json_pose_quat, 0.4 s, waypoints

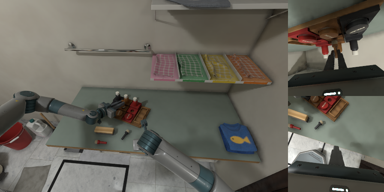R 487 -191 148, 34 16 -93, 42 -91 0, 0. L 759 109 96, 90 -27 -34, 29 96 0, 13. Base. Camera 194 -301 834, 66 26 -71, 35 -94 -3
{"right": {"position": [0.487, -0.191, 0.148], "rotation": [0.043, -0.959, -0.209, -0.185], "gripper": 0.000}, "left": {"position": [0.759, 0.109, 0.096], "rotation": [0.568, 0.119, 0.810, -0.082], "gripper": 0.013}, "base": [0.000, 0.000, 0.000]}

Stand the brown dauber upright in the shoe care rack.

{"right": {"position": [0.487, -0.190, 0.148], "rotation": [0.041, -0.959, -0.209, -0.188]}, "left": {"position": [0.758, 0.111, 0.095], "rotation": [0.569, 0.116, 0.810, -0.083], "gripper": 0.000}, "base": [0.001, 0.000, 0.001]}
